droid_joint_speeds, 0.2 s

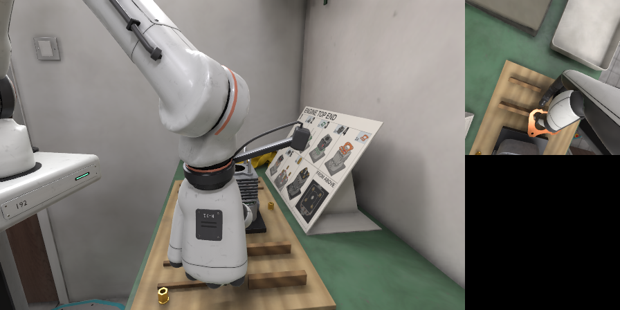R joints 15 37 98 -1 57 48, 621 -40 856, -3 74 -67, 3 -67 -74, 7, tips 21 46 176, 22 87 178, 9 62 104, -14 57 93, -30 56 84. Torso joints 548. Base. Camera 686 -410 1144, -18 94 -28, 98 18 -1

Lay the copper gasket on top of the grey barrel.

[-0.05, 0.01, 0.09, 0.01, -0.17, 0.11, 0.93, 0.000, 0.000, 0.000, 0.000, 0.000, 0.000, 0.000, -0.001, 0.009, 0.000, 0.000, 0.000, 0.000, 0.000, 0.000, 0.000, 0.000, 0.000, 0.00]
